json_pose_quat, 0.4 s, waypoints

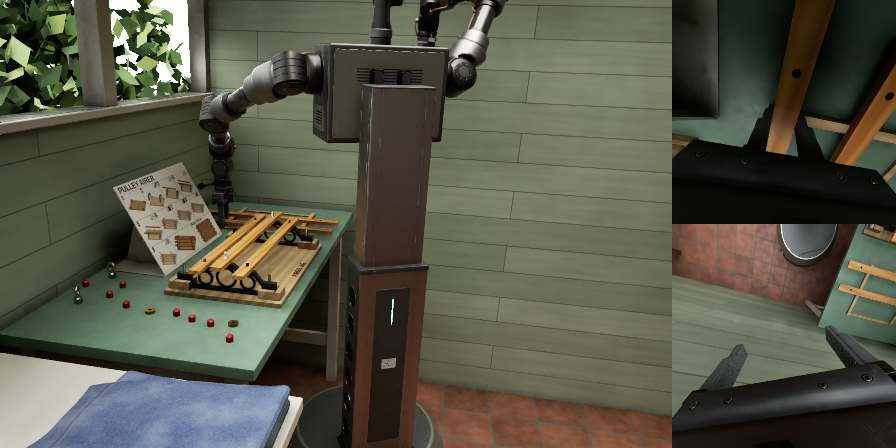R 429 -317 563, 0 0 -100, 0 100 0, 110. L 549 423 15, 0 0 -100, 89 -45 0, 31. Base. Camera -1520 568 642, 92 -27 -30, -27 -96 3
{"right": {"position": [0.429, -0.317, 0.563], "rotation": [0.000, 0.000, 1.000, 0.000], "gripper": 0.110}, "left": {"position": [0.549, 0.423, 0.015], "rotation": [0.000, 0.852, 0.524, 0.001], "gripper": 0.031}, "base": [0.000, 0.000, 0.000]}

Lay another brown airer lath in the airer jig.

{"left": {"position": [0.543, 0.409, 0.107], "rotation": [0.001, 0.900, 0.435, -0.001], "gripper": 0.000}}
